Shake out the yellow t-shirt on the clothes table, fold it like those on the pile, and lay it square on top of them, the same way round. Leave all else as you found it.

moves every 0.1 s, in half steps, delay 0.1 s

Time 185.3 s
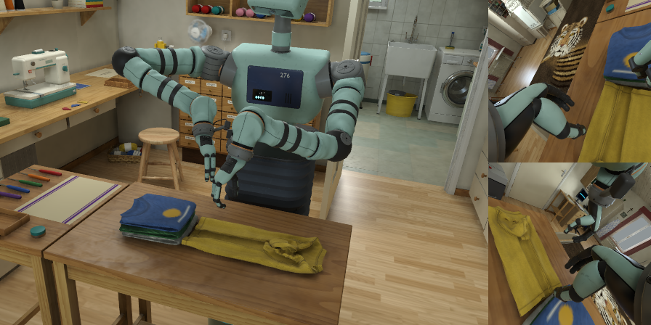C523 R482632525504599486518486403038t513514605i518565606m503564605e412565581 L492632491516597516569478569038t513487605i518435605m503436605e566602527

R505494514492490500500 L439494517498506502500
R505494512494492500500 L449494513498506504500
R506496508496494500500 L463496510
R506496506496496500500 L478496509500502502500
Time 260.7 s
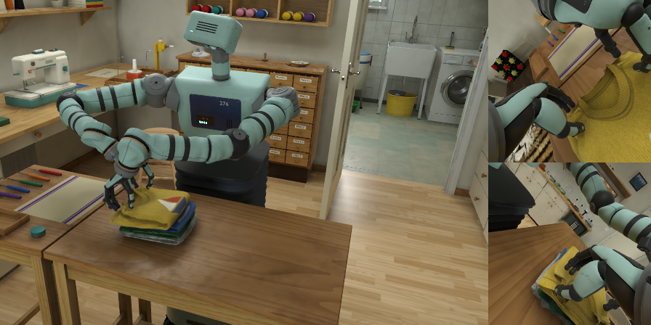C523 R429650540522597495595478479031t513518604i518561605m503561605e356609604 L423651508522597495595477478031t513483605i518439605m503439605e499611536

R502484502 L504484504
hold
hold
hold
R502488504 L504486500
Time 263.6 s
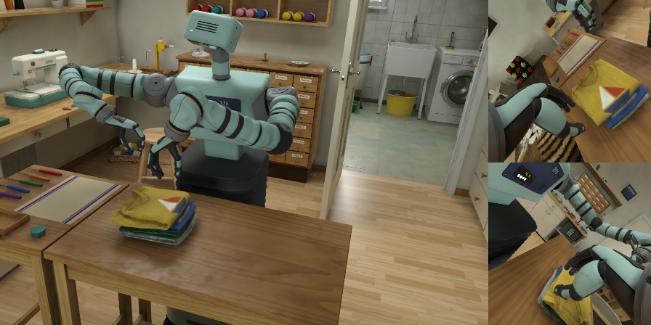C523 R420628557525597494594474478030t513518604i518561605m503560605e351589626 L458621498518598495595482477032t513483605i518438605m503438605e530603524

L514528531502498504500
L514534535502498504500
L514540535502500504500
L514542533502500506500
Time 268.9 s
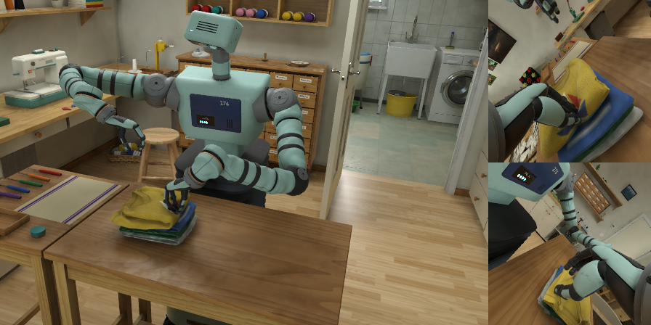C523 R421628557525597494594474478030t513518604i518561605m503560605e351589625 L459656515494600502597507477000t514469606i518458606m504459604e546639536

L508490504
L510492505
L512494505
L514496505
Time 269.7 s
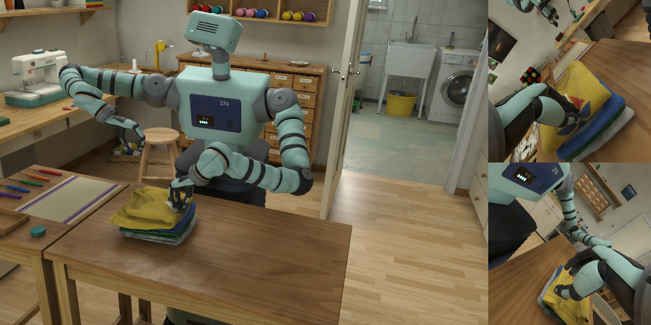C523 R420628557525597494594474478030t513518604i518561605m503560605e351589626 L463655516494600502597507478000t514468606i518457606m504459604e549639536

hold
hold
L504500502
hold
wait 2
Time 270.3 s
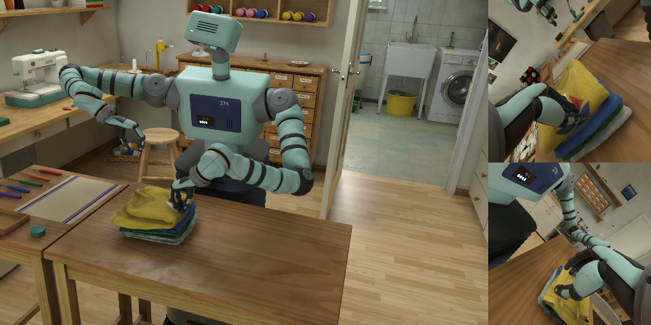C523 R420628557525597494594474478030t513518604i518561605m503560605e351589626 L463656516494600502597507478000t514468606i518457606m504459604e549639536

L504494500
L508490500500502502500
L512492501
L516496499500500504500
L518498499500500506500
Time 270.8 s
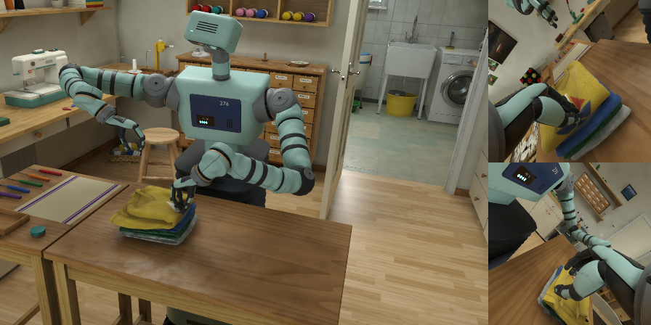C523 R420628557525597494594474478030t513518604i518561605m503560605e351589626 L464655516492600502597508477000t514468606i518457606m504459604e551639537

L516500499e507514510
L512502499502500502500
L508502500
L506500500
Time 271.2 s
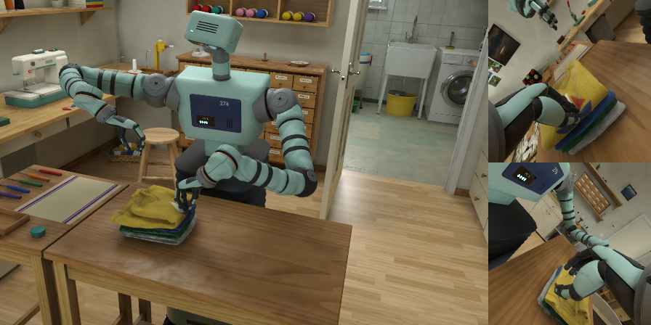C523 R421628557525597494594474478030t513518604i518561605m503560605e351589626 L467655516490599502597511478000t514468606i519457606m504459604e553642538

hold
hold
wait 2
L508498500
L512498501498498500500
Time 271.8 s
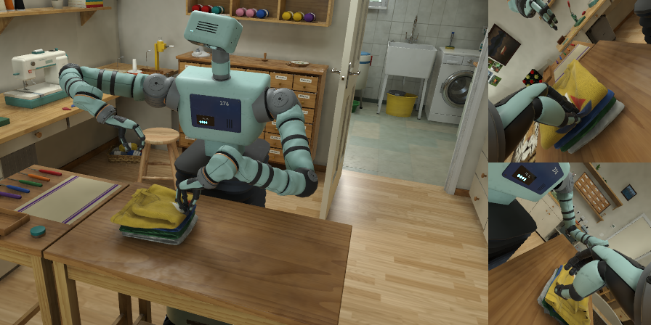C523 R420628557525597494594474478030t513518604i518561605m503560605e351589626 L468655515490599503597511478000t514468606i519457606m504459604e554641538

L512498499
L510498499
L508500500
hold
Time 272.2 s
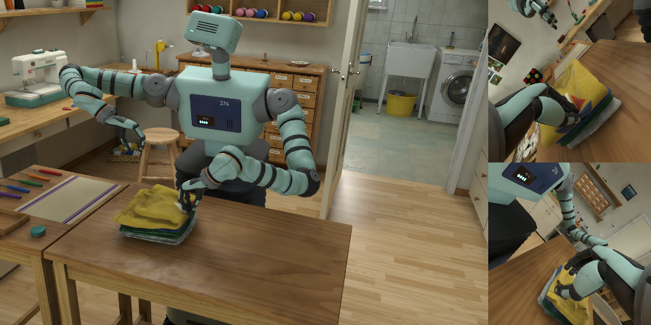C523 R421628557525597494594474478030t513518604i518561605m503560605e351589626 L470656515490599502597510478000t514468606i519457606m504459604e555642539

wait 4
L502500500
hold
hold
hold
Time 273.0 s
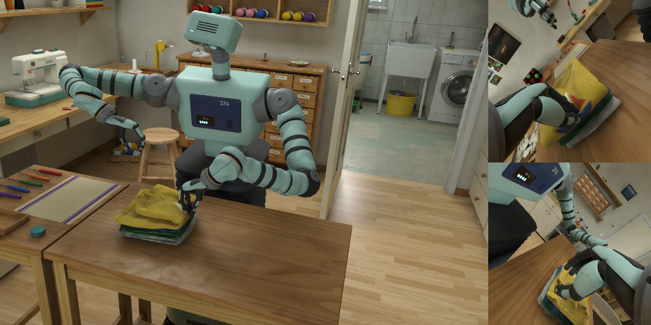C523 R421628557525597494594474478030t513518604i518561605m503560605e351589626 L470656515490599502597510478000t514468606i519457606m504459604e555642539

L502498502500502500500t500484494i498509496m500501499
L504496502t500496497i499499499m500492500
L506496500t499509499i500487500m500487501
L506496500t500514499i500484500m500483501
L506494500t500516500i500483499m500487501
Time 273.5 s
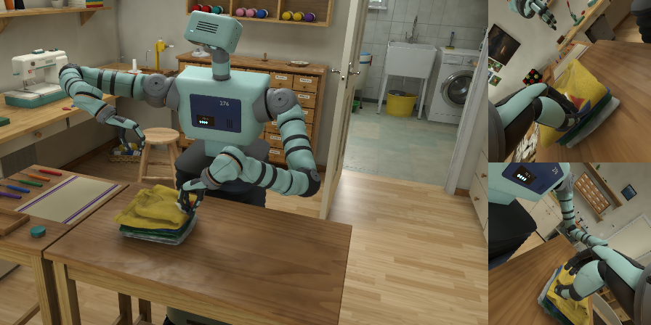C523 R421628557525597494594474478030t513518604i518561605m503560605e351589626 L470656515490599502597510478008t513471604i518450606m504450604e556641539

L506490500t500509500i500492500
L506488500t500503500
L506486500
L506482500
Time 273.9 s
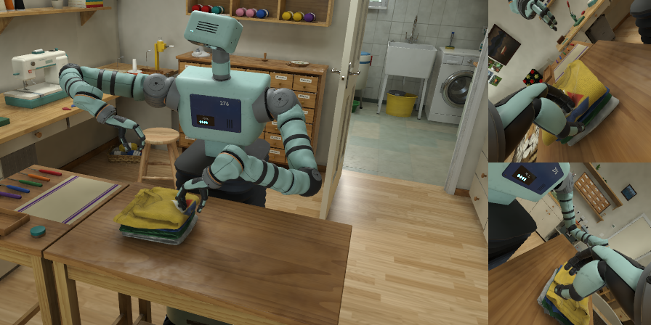C523 R421628557525597494594474478030t513518604i518561605m503560605e351589626 L471654514490599502597510478030t513482604i518439606m504440605e556640538

L504478500
L502474500
L502472502
L502480502502500500500
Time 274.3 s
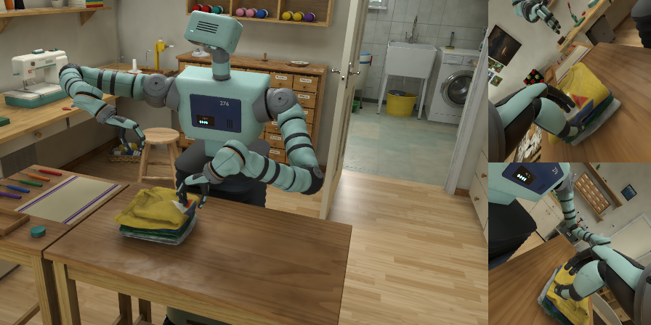C523 R421628557525597494594474478030t513518604i518561605m503560605e351589626 L471650514490599502597510477030t513482604i518439606m504440605e557637536

hold
L502496502500500500500
hold
L502496502
L498488500498500496500
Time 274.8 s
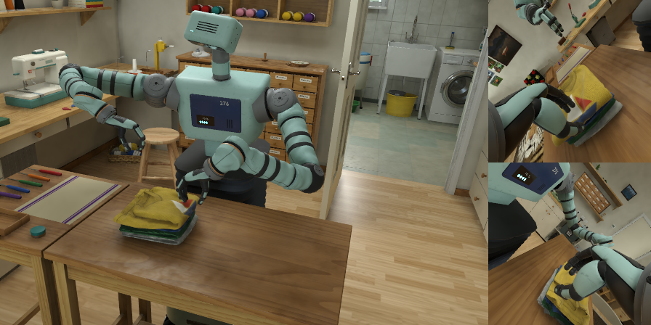C523 R421628557525597494594474478030t513518604i518561605m503560605e351589626 L471648514490599502597510478030t513482604i518439606m504440605e557636536

L494476496498500492500
L487460489497500488500
L479448485495500484500
L473446483495500482500
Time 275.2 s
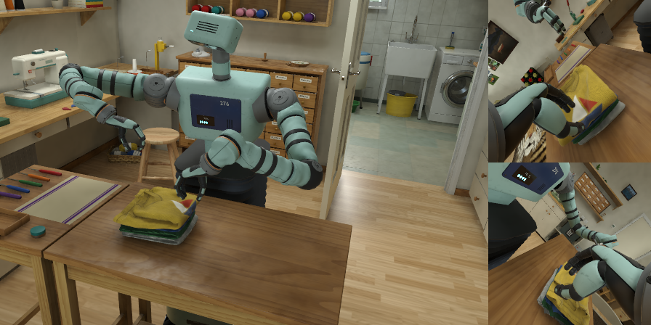C523 R421628557525597494594474478030t513518604i518561605m503560605e351589626 L469642512498600500597502477030t513482604i518439606m504440605e552626530

L469446478495500482500
L463448476495500484500
L459450474495500486500
L457456474495502488500
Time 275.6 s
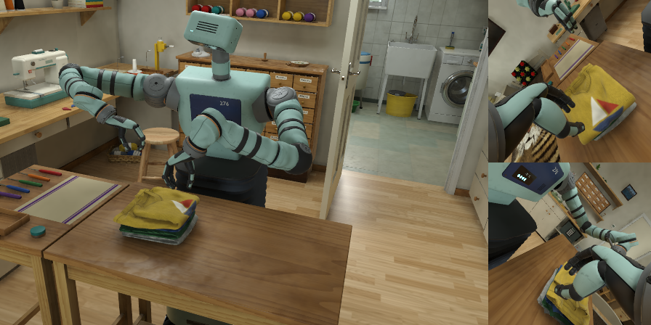C523 R421628557525597494594474478030t513518604i518561605m503560605e351589626 L462631507511599498597488477030t513482604i518439606m504440605e539611525

L459462474497502488500
L469472480496502492500
L479484487496500494500
L492490494
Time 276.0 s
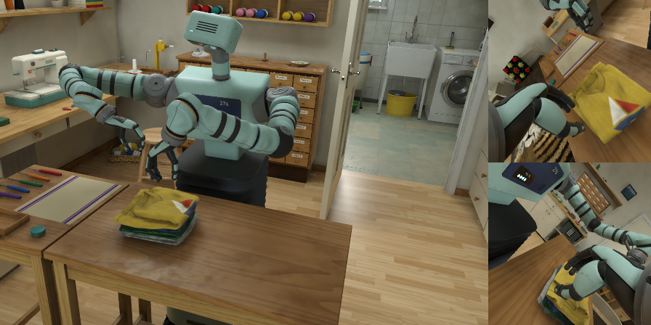C523 R420628557525597494594474478030t513518604i518561605m503560605e351589626 L454624501520598496595480476030t513482604i518439606m504440605e527602525

L500494500
hold
hold
L502498502
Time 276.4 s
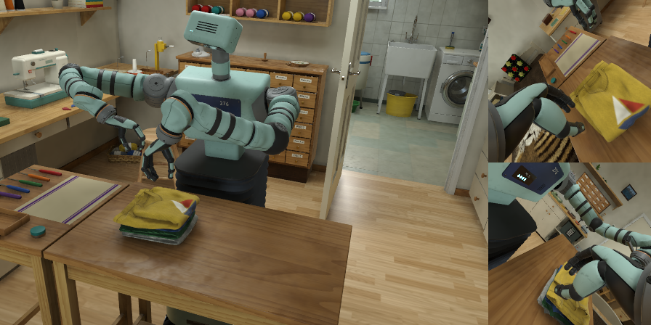C523 R421628557525597494594474478030t513518604i518561605m503560605e351589626 L453624501521598495595479477030t513482604i518439606m504440605e526602525

L500500502500496502500
L496500504500494502500
L496500504500492502500e492512502
L494502504500490502500
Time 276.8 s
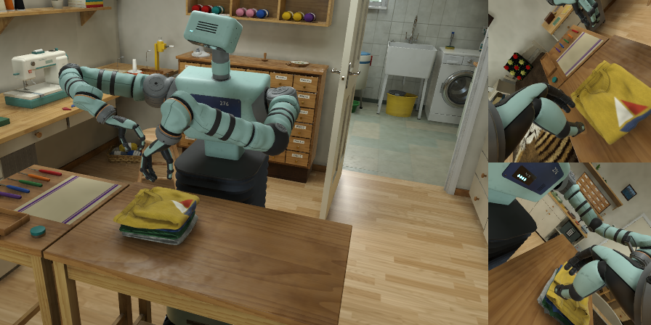C523 R420628557525597494594474478030t513518604i518561605m503560605e351589626 L452624501520598496596480481030t513482604i518439606m504440605e526603525

L490504503498488502500
L488504505498484504500
L488504505500482504500
L486506505500480504500
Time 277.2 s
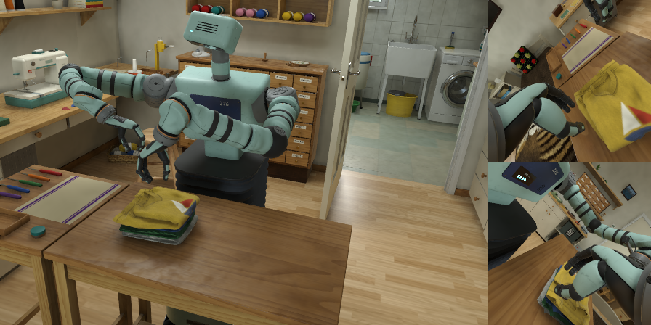C523 R420628557525597494594474478030t513518604i518561605m503560605e351589626 L448626501518598497598482492030t513482604i518439606m504440605e525605525

L484508505500478506500
L484510505500478506500
L484510505500478504500
L482510505498476504500
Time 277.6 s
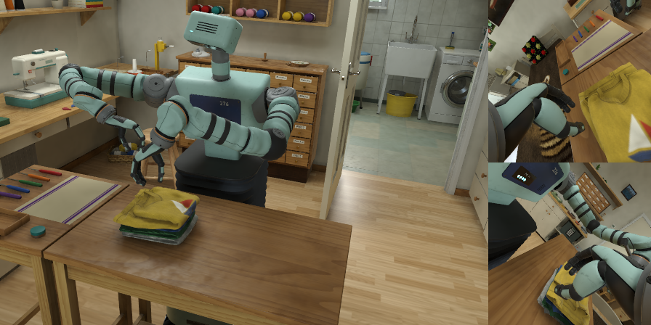C523 R420628557525597494594474478030t513518604i518561605m503560605e351589626 L444629502515599500598485509030t513482604i518439606m504440605e525607525

L482510505498476506500
L484510507500476506500
L484510507500476506500
L484510505498476506500
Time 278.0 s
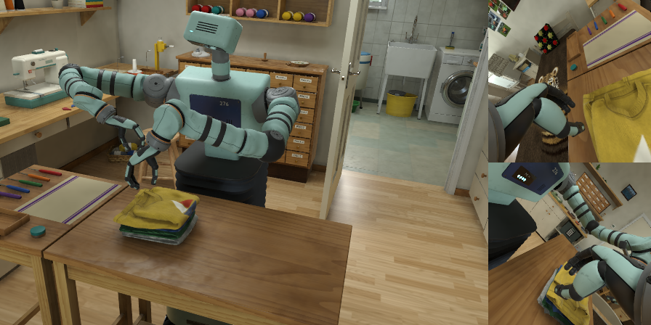C523 R420628557525597494594474478030t513518604i518561605m503560605e351589626 L439632503511599502595489527030t513482604i518439606m504440605e524609526

L484512505498476506500
L484512507500476504500
L484510507500476504500
L486512505498476506500
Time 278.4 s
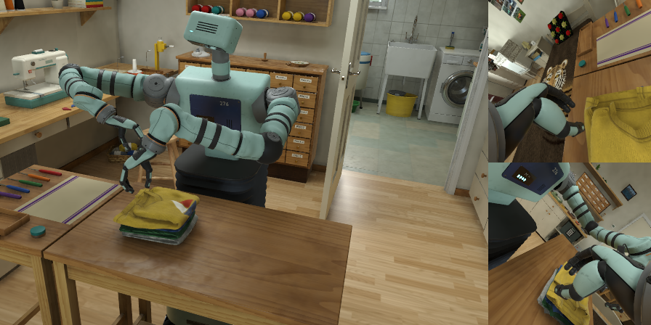C523 R420628557525597494594474478030t513518604i518561605m503560605e351589626 L435635504508600503589492545030t513482604i518439606m504440605e522610526

L486512505498476506500
L486512507498476504500
L486514507498476502500
L486514507498476504500
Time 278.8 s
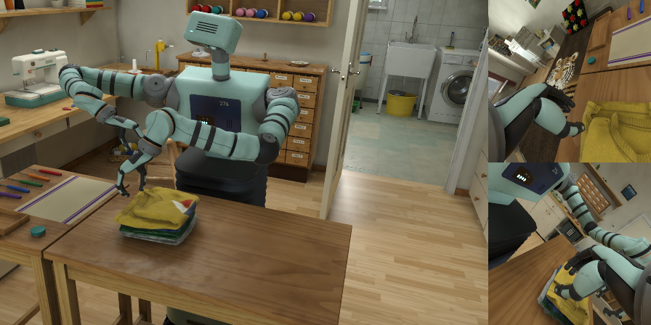C523 R420628557525597494594474478030t513518604i518561605m503560605e351589626 L431638505504600503579495561030t513482604i518439606m504440605e519611527

L486514505498476504500
L488512505498478502500
L488512507496480502500
L490512505496480504500
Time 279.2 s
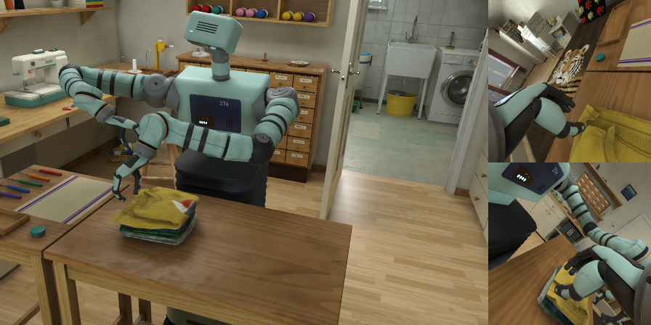C523 R420628557525597494594474478030t513518604i518561605m503560605e351589626 L427642506502600502568498574030t513482604i518439606m504440605e516612529

L492510506498482504500
L494508504498484502500
L494508504498486502500
L496506504498488502500
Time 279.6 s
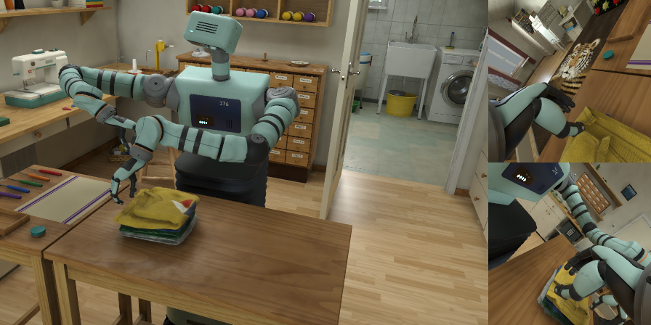C523 R420628557525597494594474478030t513518604i518561605m503560605e351589625 L425645506500600500558500582030t513482604i518439606m504440605e513613530

L498504504500492500500
L498502504500494500500
hold
L502498502498498500500
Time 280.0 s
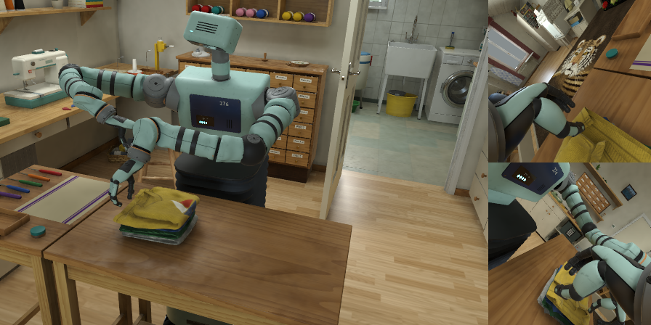C523 R420628557525597494594474478030t513518604i518561605m503560605e351589625 L424646507500600500554500584030t513482604i518439606m504440605e511614531

hold
hold
L504510504500496502500
L504524506498490504500
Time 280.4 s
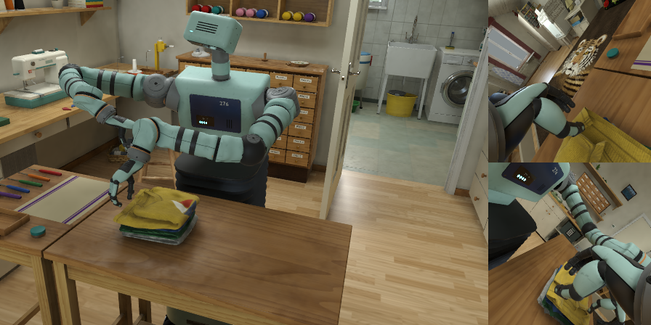C523 R420628557525597494594474478030t513518604i518561605m503560605e351589625 L424647507499600499552501585030t513482604i518439606m504440605e511614531

L504530506496488504500
L504530506494488504500
L504524506
L504516504
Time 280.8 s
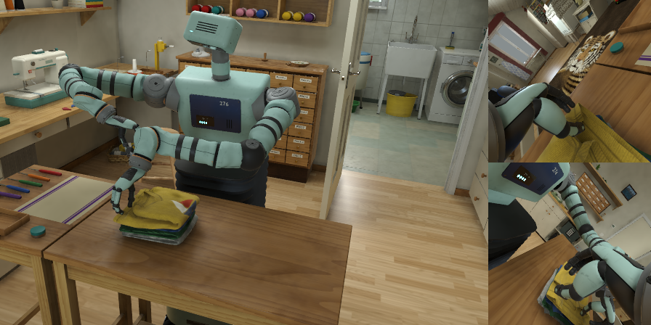C523 R420628557525597494594474478030t513518604i518561605m503560605e351589625 L424654508497600496545505589030t513482604i518439606m504440605e511619532

L504506502
L502500502
hold
hold
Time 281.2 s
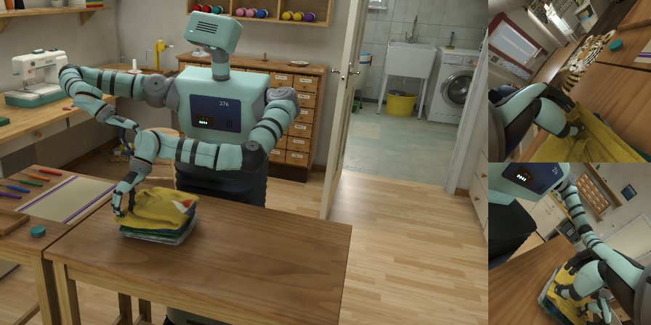C523 R420628557525597494594474478030t513518604i518561605m503560605e351589625 L424656508497600496545505589030t513482604i518439606m504440605e511620532

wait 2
L504496500t500496500i500504500m500503500
L504496500498498500500t500494500i500507500m500505500
hold
Lt500495500i500507500m500505500
Lt500496500i500507500m500505500
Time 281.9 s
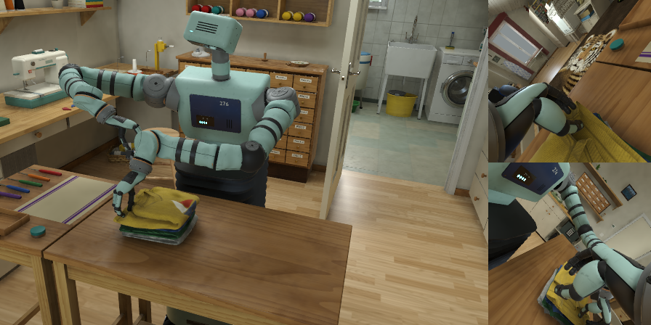C523 R420628557525597494594474478030t513518604i518561605m503560605e351589625 L424656508497600495545506589020t513477604i518445606m504444605e511620532

Lt500496500i500507499m500505500
L504498502t500496500i500507499m500505500
Lt500496500i500506500m500505500
Lt499496500i500505500m500505500
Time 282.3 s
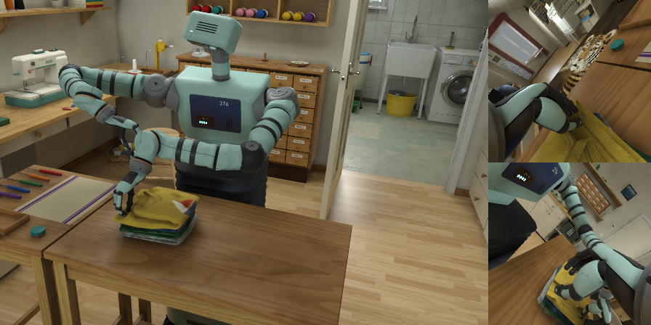C523 R420628557525597494594474478030t513518604i518561605m503560605e351589625 L425656508498600495545506589008t513472605i518454605m504450605e511620532

Lt499495500i500506499m500505500
Lt500495500i500506498m500505500
Lt500495500m500505500
Lt500494500m500506500
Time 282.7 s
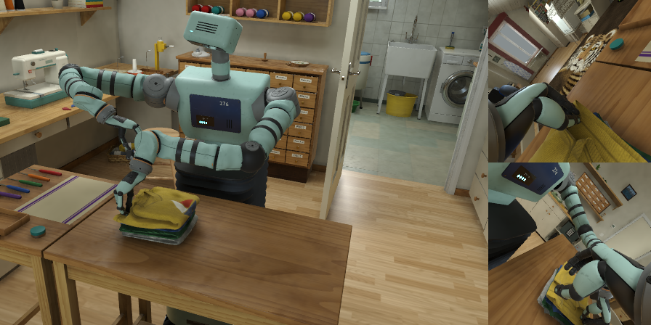C523 R420628557525597494594474478030t513518604i518561605m503560605e351589625 L425656508498600495545506589000t513468605i518459605m504456606e511620532

Lt500494500m500505500
Lt501492499
Lt501493498i499502500m500502499
Lt501487496i499506498m500505498
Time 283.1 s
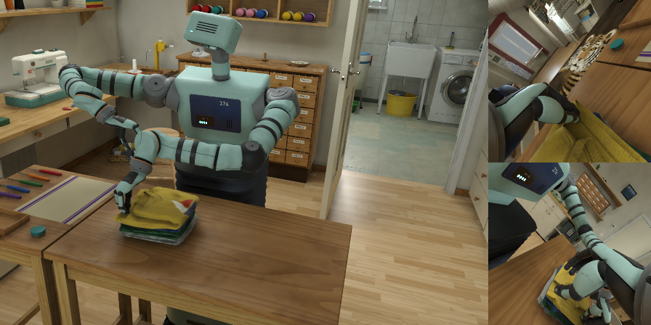C523 R420628557525597494594474478030t513518604i518561605m503560605e351589625 L425656508498600495545506589000t512465606i519458605m504460606e511620532

Lt502484495i498510497m500506497
L502498502
L502500502t502485495i498510496
L502502500500502500500
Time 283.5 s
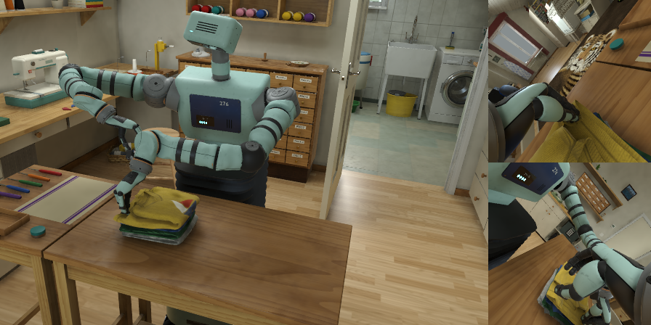C523 R420628557525597494594474478030t513518604i518561605m503560605e351589625 L425656508498600495545506589000t511464605i518459605m503461606e511620532

L504502502
L506502506
L506502508
L502498500
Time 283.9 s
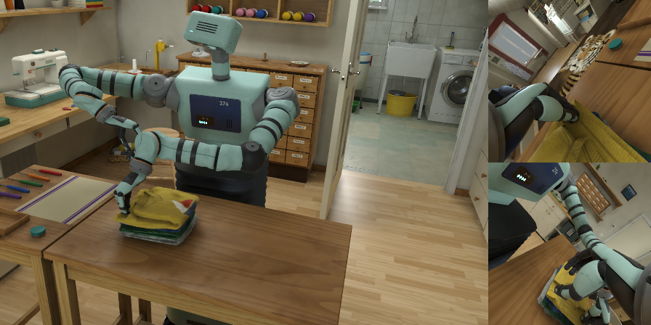C523 R420628558525597494594474478030t513518604i518561605m503560605e351589625 L425656508497600495545506589000t511463605i517459605m503462606e512620532

hold
L502500500
hold
hold
hold
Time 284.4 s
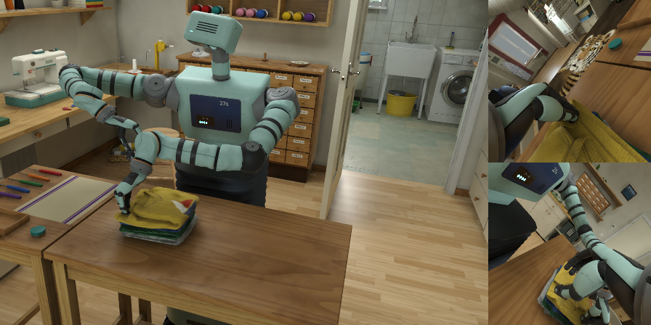C523 R420628558525597494594474478030t513518604i518561605m503560605e351589625 L425656508498600495545505589000t511462605i517459605m503462605e512620532

L504502504
L506502508502498500500
L507500510
L507500512
L507500514
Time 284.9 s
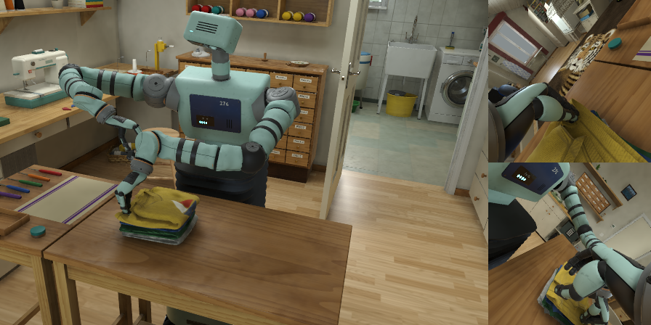C523 R420628557525597494594474478030t513518604i518561605m503560605e351589625 L425656509498600496545505589000t511462605i517459605m503462606e512621532

L507500516
L507500516
L505500516
L505500514
